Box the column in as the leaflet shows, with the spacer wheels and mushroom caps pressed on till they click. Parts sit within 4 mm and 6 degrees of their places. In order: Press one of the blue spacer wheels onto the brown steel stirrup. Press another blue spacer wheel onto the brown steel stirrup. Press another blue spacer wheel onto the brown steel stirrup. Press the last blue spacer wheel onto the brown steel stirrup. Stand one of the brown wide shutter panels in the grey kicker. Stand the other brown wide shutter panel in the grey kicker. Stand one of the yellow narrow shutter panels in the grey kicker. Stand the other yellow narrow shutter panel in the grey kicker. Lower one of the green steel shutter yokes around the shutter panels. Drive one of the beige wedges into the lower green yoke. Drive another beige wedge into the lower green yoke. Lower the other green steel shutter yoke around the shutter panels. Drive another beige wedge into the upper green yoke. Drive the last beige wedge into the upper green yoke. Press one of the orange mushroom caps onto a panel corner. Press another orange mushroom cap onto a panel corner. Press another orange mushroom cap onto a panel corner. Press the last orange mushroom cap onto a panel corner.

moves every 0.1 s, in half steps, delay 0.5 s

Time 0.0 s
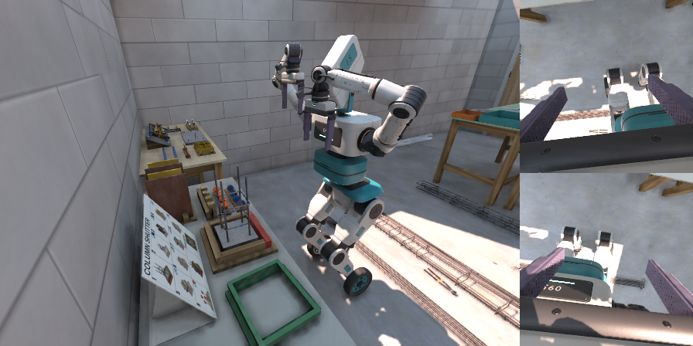C527 R539564553500600499456501590128e530533619 L557587484500600500456500590128e616539442

hold
R500496500 L500496500
R500486500e500486500 L500486500e500486500
R500474500e500472500 L500472500e500472500
R500462500e500462500 L500462500e500462500
R500452500e501458497 L500454500e499458503
R500450500e503456495 L500450500e499456503
R500456500e501458497 L500454500e500458500
R500460500e500460500 L500460500e500460500
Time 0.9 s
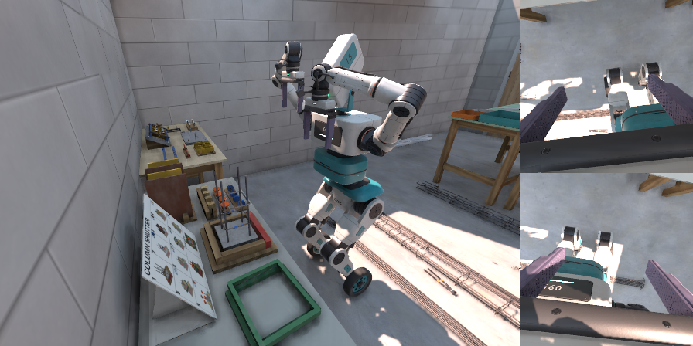C527 R539561553500600500456501590128e530530618 L557583484500600500456500590128e616536442

R500462500e500460500 L500462500e500460500
R500460500e500460500 L500462500e500460500
R500460500e500460500 L500460500e500460500
R500462500e500460500 L500462500e500460500
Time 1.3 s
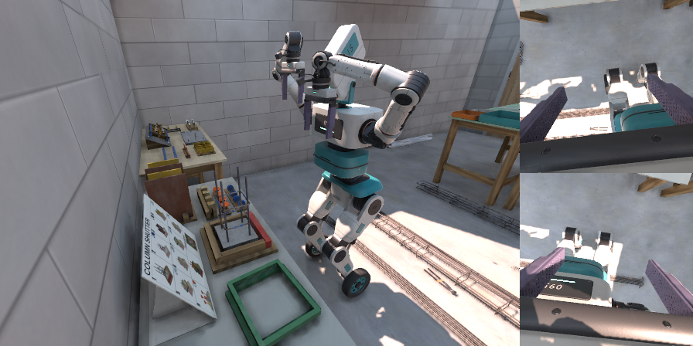C527 R539551553500600500456500590128e530520618 L557573484500600500456500590128e616527443

R500462500e500460500 L500460500e500460500
R500460500e500460500 L500460500e500460500
R500460500e500460500 L500462500e500460500
R500462500e498460501 L500464500e499462498
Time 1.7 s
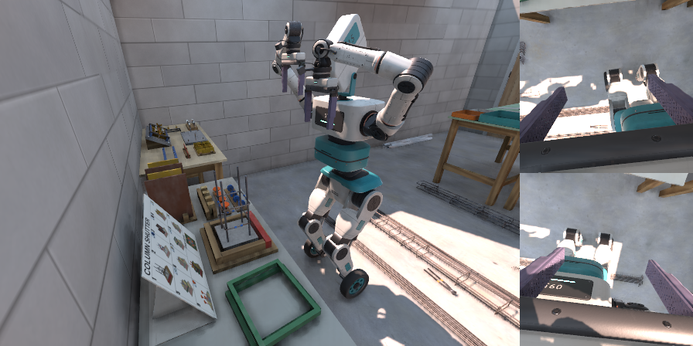C527 R539542553500600499456501590128e530511618 L557564484500600500456500590128e616518443

R500468500e497462503 L500468500e501462497
R500480500e497470505 L500480500e501470497
L500492500
hold
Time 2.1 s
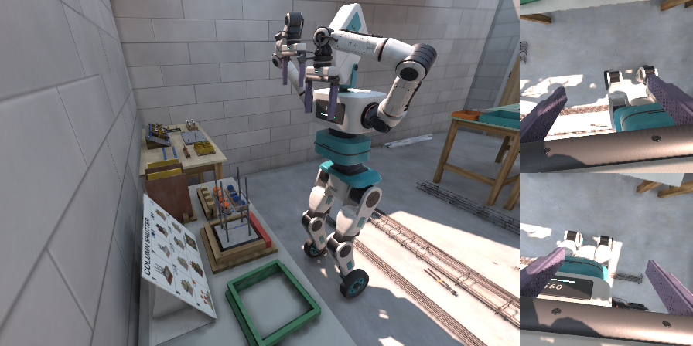C527 R539533553500600500456501590128e530502618 L556555484500600500456500590128e616509443

hold
hold
hold
R500498500 B501500502
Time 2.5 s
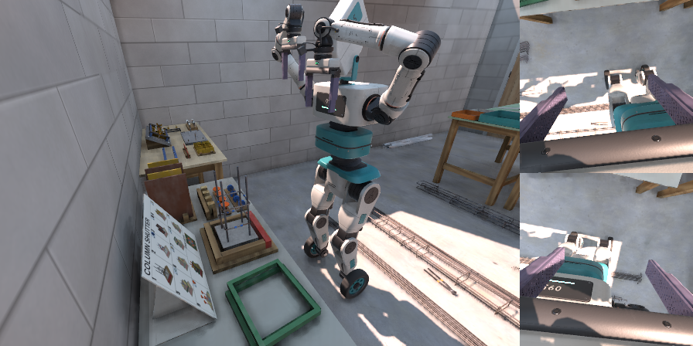C527 R539528553500600499456501590128e530496619 L557550484500600500456500590128e616502442

B503500507
B506500514
B509500521
L499500498 B512500528
R499500498 B514501535
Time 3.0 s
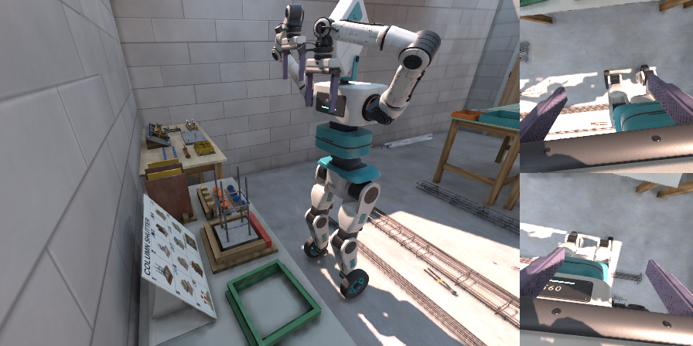C527 R539528553500600499456501590128e530497618 L557550484500600500456500590128e616503442

B517501542
L501500497 B519501547
B521501553
B524501558
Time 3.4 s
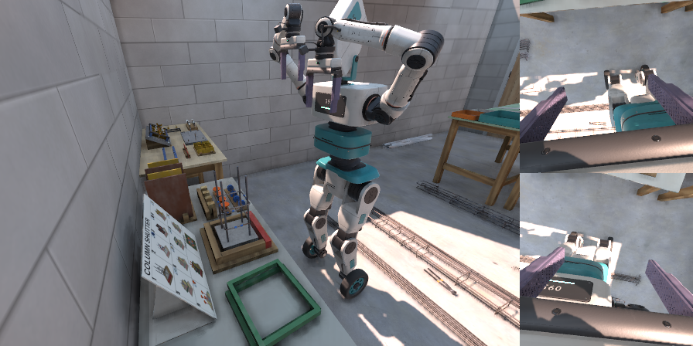C527 R537528548500600499452501588128e523496611 L558550479500600500452500588128e620503441

L502500499 B526501563
B527502567
B529502571
B531502574
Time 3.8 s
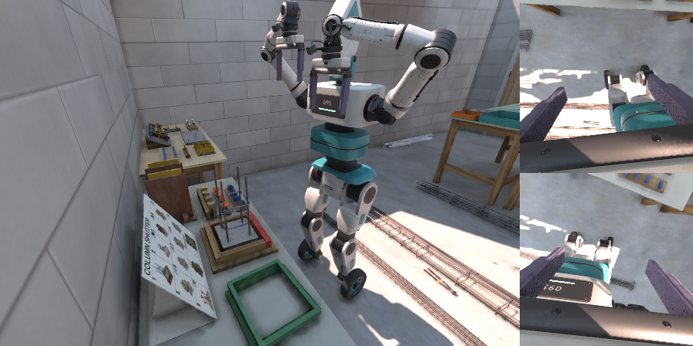C527 R532528534500600499441501580128e509496593 L562550468500600500440500580128e630503438

B532502577
R499500498 B532502579
B533503581
B533503582
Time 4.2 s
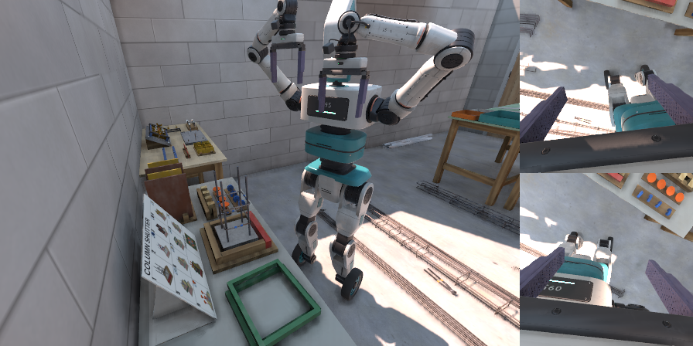C527 R528528511500600500426501567128e493496564 L570550453500600500426500567128e643503437

R502500499 B533503582
B533502582
B533502581
B533502580
